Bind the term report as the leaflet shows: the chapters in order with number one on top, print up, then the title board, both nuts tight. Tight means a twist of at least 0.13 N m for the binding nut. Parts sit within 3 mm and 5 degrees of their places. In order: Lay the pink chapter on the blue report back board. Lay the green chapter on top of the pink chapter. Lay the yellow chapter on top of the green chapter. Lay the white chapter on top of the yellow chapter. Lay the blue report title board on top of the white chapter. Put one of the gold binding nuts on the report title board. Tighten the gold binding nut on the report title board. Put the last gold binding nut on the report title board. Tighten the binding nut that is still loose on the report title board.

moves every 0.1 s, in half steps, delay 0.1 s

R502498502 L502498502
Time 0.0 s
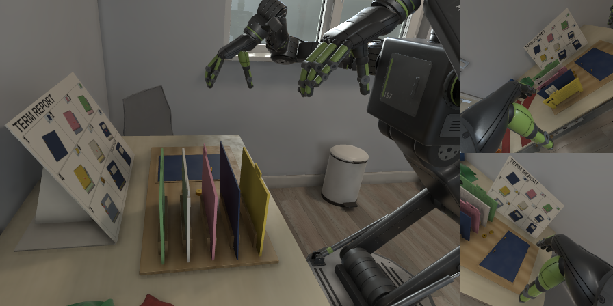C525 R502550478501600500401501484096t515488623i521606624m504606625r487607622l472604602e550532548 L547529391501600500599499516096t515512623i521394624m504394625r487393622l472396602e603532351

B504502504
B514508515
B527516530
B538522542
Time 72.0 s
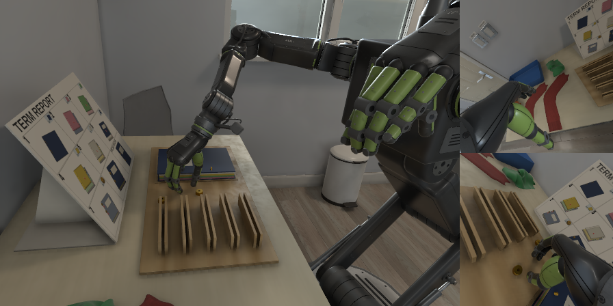C525 R477605430500600500423500436032t515523624i524570625m507570625r490540566l478539560e513523513 L548529337501600500592499539096t515512623i521394624m504394625r487393622l472396602e619529317

R502458502
R502468502
R500482502
hold
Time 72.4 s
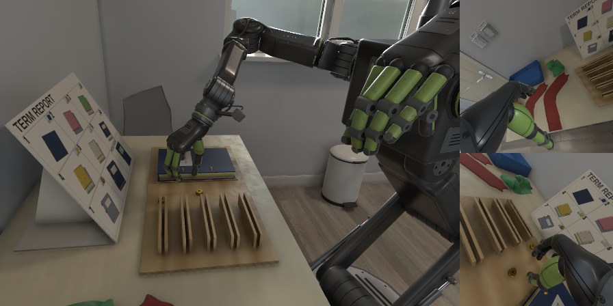C525 R477597430500600500423500436033t515523625i524571625m507570625r490540566l478539560e514519514 L548528337501600500592499539096t515512623i521394624m504394625r487393622l472396602e619529317

hold
hold
R488498488500506500500t500503500m500499500
R473498474500514500500t500508499i500499500m500497499r500500499l501500499e490500455
R459500460500520500500t500502500i500501501m500499500r500500499l501500500e490500439
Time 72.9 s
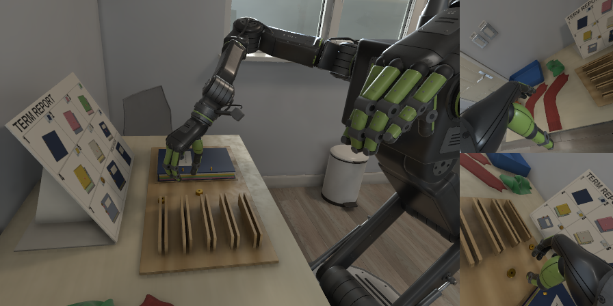C525 R476597429500600500422500437032t515523625i524571625m507570625r490540566l478539560e513519513 L548528337501600500592499539096t515512623i521394624m504394625r487393622l472396602e619529317

R452500453500522500500t500505499i500498500m500497499l500500499
R457500459500520500500t500499500i500497500m500499500r500500501l500500501
R467500471500516502500t500503500i500498500r500500501l500501500
R484518487500510502500t500498500i500498500l500500501
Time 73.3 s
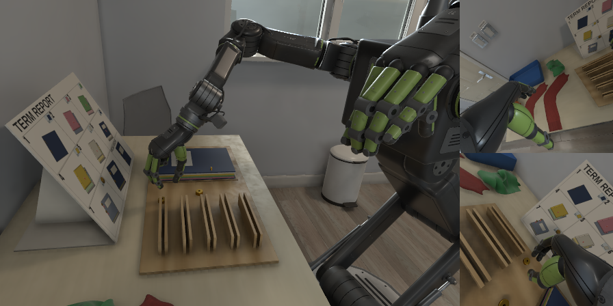C525 R466598420501600500414501449025t515529624i524569625m507567625r490540566l479539559e511520500 L548529337501600500592499539096t515512623i521394624m504394625r487393622l472396602e619529317

R495538497
R498542502
R500534502
R502522502
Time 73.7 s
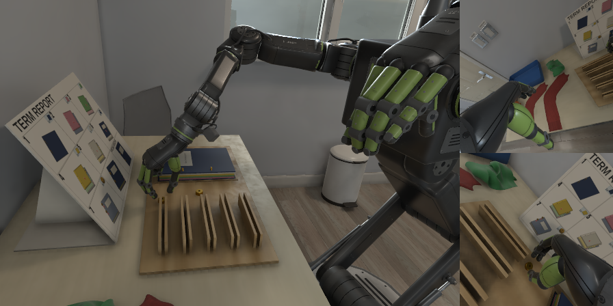C525 R463604418500600501412500453026t515527624i524567625m507567625r490540566l478539560e511524495 L548528337501600500592499539096t515512623i521394624m504394625r487393622l472396602e619529317

R502512502
R500506502
R500504502
hold
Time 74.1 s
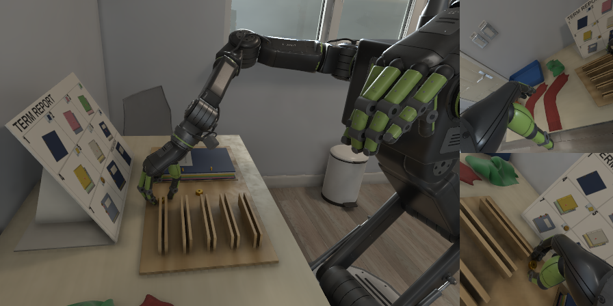C525 R463608418500600500412500453026t515527624i524567625m507567625r490540566l478539560e511526494 L548528337501600500592499539096t515512623i521394624m504394625r487393622l472396602e619529317

hold
Rt500504500i500496500m500496500
hold
Ri500495500m500496500
Rt500504500i500495500m500496500
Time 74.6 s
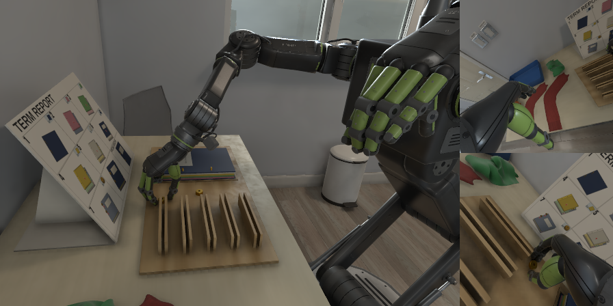C525 R464608418500600500412500453022t515527624i524564625m507565625r490540566l478539560e511527494 L548528337501600500592499539096t515512623i521394624m504394625r487393622l472396602e619529317

Rt500504500i500495500m500496500
Rt500505500i500495500m500496500
Rt500506500i500495500m500496500
Rt500501500i500498500m500495500
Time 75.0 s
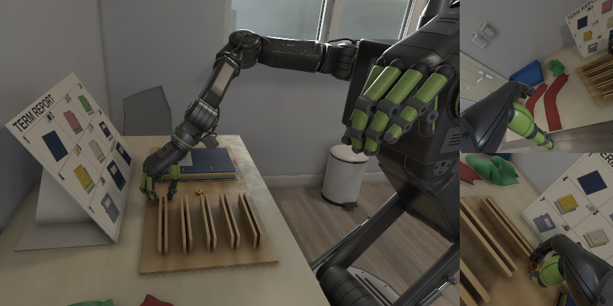C525 R464608418500600501412500453016t515529625i524559626m507560625r490540566l478539560e511527494 L548528337501600500592499539096t515512623i521394624m504394625r487393622l472396602e619529317

Rt501506498i499498499m500499499r500500499l501500499
Rt501511496i499497498m499498498r500500497l501500498
R503500504t501516496i499495498m499497498l501500497
R501496504t501514496r500500497
